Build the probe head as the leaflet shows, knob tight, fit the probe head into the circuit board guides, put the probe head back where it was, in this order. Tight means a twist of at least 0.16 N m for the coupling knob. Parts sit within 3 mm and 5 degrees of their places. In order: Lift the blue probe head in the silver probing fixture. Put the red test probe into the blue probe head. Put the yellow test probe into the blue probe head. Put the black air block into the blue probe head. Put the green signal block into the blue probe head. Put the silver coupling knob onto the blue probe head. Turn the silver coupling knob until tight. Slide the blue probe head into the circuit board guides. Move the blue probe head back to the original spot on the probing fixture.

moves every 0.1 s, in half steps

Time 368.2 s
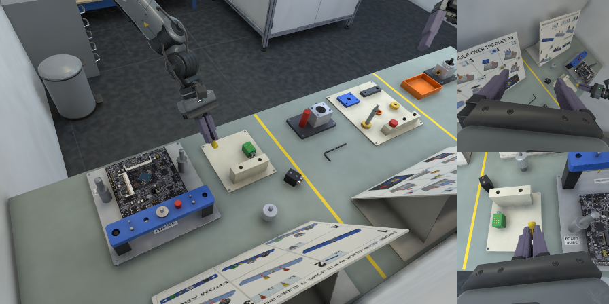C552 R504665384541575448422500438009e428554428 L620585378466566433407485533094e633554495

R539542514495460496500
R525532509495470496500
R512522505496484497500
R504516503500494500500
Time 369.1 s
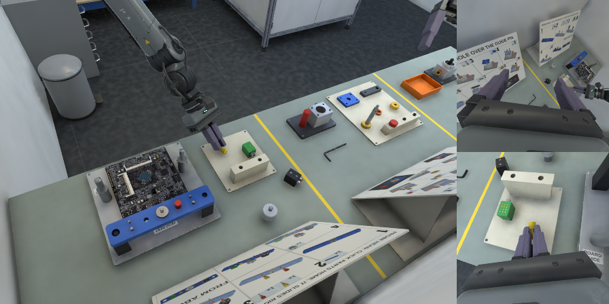C552 R509673385552572455435500424009e433559421 L620585378466566433407485533094e633554495

R500502500
R500508500
R501510502
R501508502
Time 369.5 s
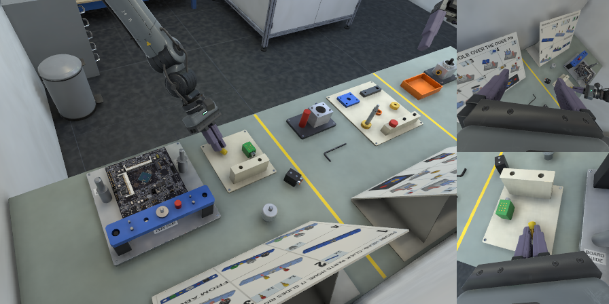C552 R509675386552572455435500424009e434559421 L620585378466566433407485533094e633554495

R498508501
R499508498
R500506500
R500508500
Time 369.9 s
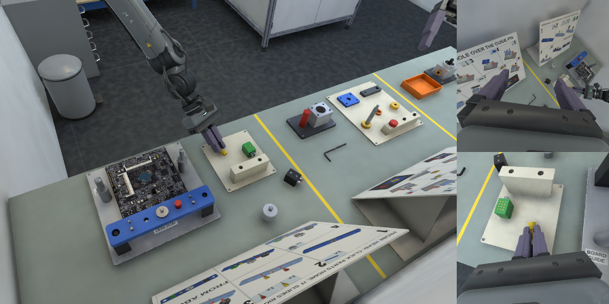C552 R509676385553572455435500424009e435560421 L620585378466566433407485533094e633554495

R500500500500500500500
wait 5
R500500500500500500516
hold
hold
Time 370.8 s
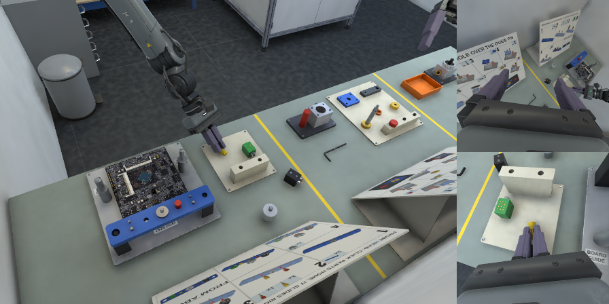C552 R509676385553572455435500424009e435560421 L620585378466566433407485533094e633554495

hold
hold
hold
hold
hold
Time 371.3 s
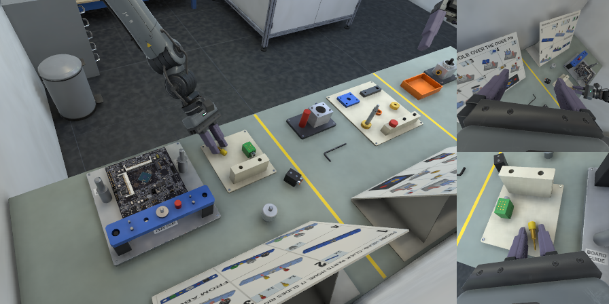C552 R509676385553572455435500424025e435560421 L620585378466566433407485533094e633554495

R500490500
R500480500
R497468499
R500462500502500504509
